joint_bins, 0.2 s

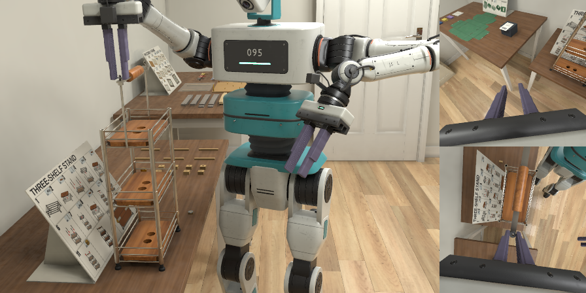R joints 123 16 -103 45 -64 110 10, 557 -183 541, 0 0 -100, -35 94 0, 17. L joints 115 77 -119 133 68 -48 37, 471 233 322, 57 -29 -77, -46 -89 0, 32. Torso joints 403. Base. Camera 1500 557 729, -85 -43 -31, -44 90 -4

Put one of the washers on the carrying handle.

127 128 128 128 128 127 128 30 128 128 128 128 128 128 128 65 128 128 128 128
